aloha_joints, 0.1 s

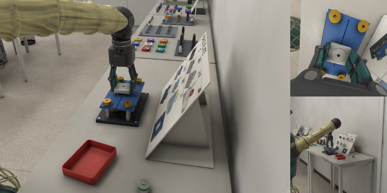R joints 121 16 64 91 120 75 -15, 750 78 918, 1 1 -100, 98 -18 0, 55. Torso joints 461. Base. Camera 822 -769 1358, 1 87 -50, 100 0 1
[2.104, 0.276, 1.123, 1.586, 2.094, 1.304, -0.269, 0.50, 0.461, 0.000, 0.000, 0.000]

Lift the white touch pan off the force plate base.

[2.103, 0.277, 1.123, 1.586, 2.094, 1.304, -0.269, 0.41, 0.461, 0.000, 0.000, 0.000]
